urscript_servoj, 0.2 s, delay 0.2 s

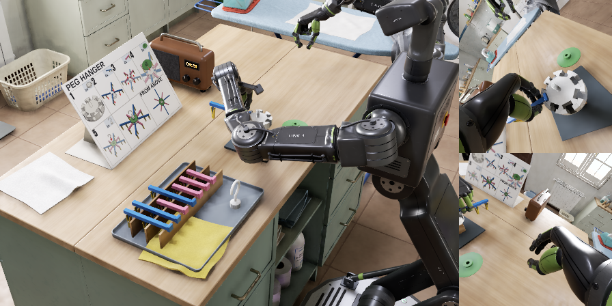R joints 84 81 -69 101 -84 63 -163, 486 -379 221, 0 26 -97, 99 12 3, 15, tips 15 31 125, 24 62 125, 6 62 125, -10 41 66, -21 39 59. L joints 75 14 -70 68 91 -66 -42, 553 -46 108, 9 -3 -100, -3 100 -3, 7, tips 14 -35 124, 24 -56 125, 6 -57 125, -10 -43 55, -22 -42 51. Torso joints 431. Base. Camera -228 1393 1162, 40 -69 -60, -87 -50 0
servoj([1.4652, 1.4170, -1.2108, 1.7562, -1.4697, 1.1057, -2.8475]) # right
rq_move(214) # right
set_thumb([0.015, 0.031, 0.125]) # right
set_index([0.024, 0.062, 0.125]) # right
set_middle([0.006, 0.062, 0.125]) # right
set_ring([-0.010, 0.041, 0.066]) # right
set_little([-0.021, 0.039, 0.059]) # right
servoj([1.3174, 0.2417, -1.2152, 1.1934, 1.5943, -1.1598, -0.7337]) # left
rq_move(237) # left
set_thumb([0.014, -0.035, 0.124]) # left
set_index([0.024, -0.056, 0.125]) # left
set_middle([0.006, -0.057, 0.125]) # left
set_ring([-0.010, -0.043, 0.055]) # left
set_little([-0.022, -0.042, 0.051]) # left
set_torso([0.431])
set_base([0.000, 0.000, 0.0000])

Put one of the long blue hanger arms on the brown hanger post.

servoj([1.3084, 0.2414, -1.2163, 1.1909, 1.5902, -1.1535, -0.7396]) # left
rq_move(255) # left
set_thumb([0.015, -0.053, 0.118]) # left
set_index([0.022, -0.047, 0.121]) # left
set_middle([0.006, -0.048, 0.120]) # left
set_ring([-0.010, -0.044, 0.055]) # left
set_little([-0.021, -0.042, 0.051]) # left
set_base([0.000, 0.000, -0.0002])
